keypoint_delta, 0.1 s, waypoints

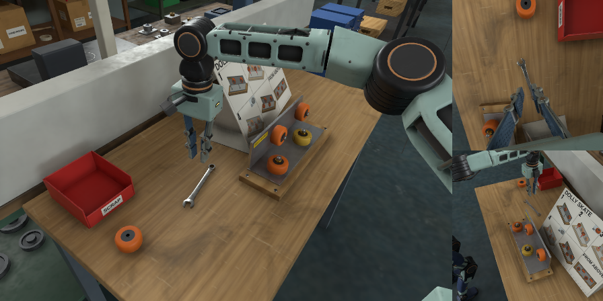R -46 487 562, 0 100 0, -90 0 43, 21. Camera 615, 3 65 76, 100 -5 0

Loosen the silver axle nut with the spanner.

R500504502491500494509500505
